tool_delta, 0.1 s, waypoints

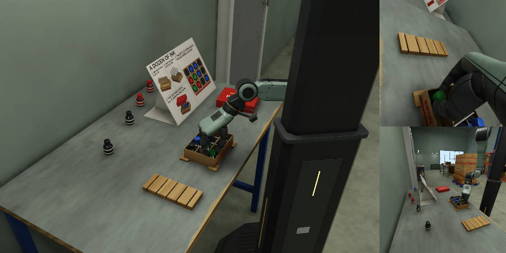R 76 772 983, -2 100 0, -96 -2 -28, 12, tips 19 34 148, 21 77 150, 8 54 76, -14 51 68. Base. Camera 842, -1 56 83, 100 1 0

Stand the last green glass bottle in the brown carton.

R498505485500500500512t500491500i499510499m500498507r500497508 B500500500
